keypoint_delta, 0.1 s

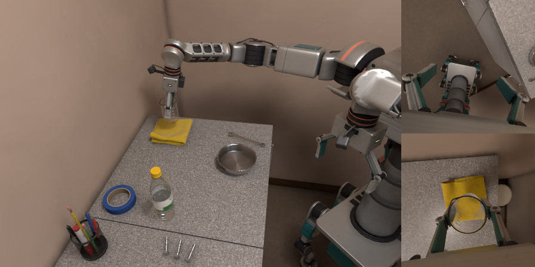R -185 693 1015, -21 98 2, 8 0 100, 69. L 344 606 534, 0 100 0, -52 0 85, 144. Camera 817, -5 64 77, 100 7 0

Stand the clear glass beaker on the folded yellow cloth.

R499522499502500510500500491 L500500500
